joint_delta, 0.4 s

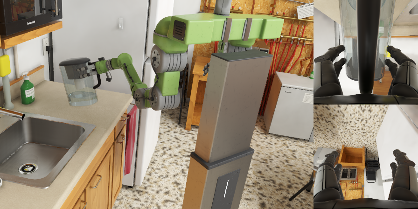R joints 39 -26 71 92 136 129 41, 438 -467 1119, 46 -32 -83, 57 82 0, 126, tips 18 -74 147, 18 74 147, -18 74 147, -18 -74 147. L joints -8 -1 55 58 113 73 117, 719 273 1123, 75 55 -38, -59 81 0, 101, tips 19 58 148, 18 -58 147, -18 -60 148, -18 60 147. Torso joints 788. Camera -849 930 1709, 73 -55 -41, -56 -82 10

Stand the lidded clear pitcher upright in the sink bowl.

R502498499502502499499500m500500500r500500500 L495486511518462521507485t499475500i500544496m500539498r500455497
